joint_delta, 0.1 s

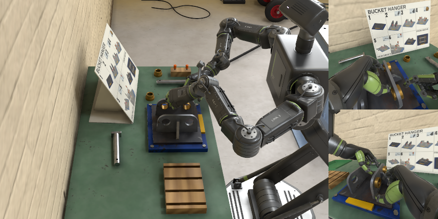R joints 68 56 -87 134 10 -44 120, 439 -39 950, 19 73 -65, 97 -3 25, 31, tips 15 15 124, 15 79 126, 6 43 74, -10 41 66, -21 40 59. L joints 79 38 -77 112 54 -64 89, 512 22 969, 0 -50 -86, -100 -2 1, 29, tips 15 -16 124, 15 -77 125, 6 -43 74, -10 -40 66, -21 -39 59. Torso joints 375. Base. Camera 646 1501 2072, -4 -79 -61, -100 3 3

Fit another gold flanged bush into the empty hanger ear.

R529517482504511513507501t500499500i500500500m500500500r500500499l500500499 L507505504503511496496505t500505500i499495500m500500499r500500500l500500499 T499 B500500500
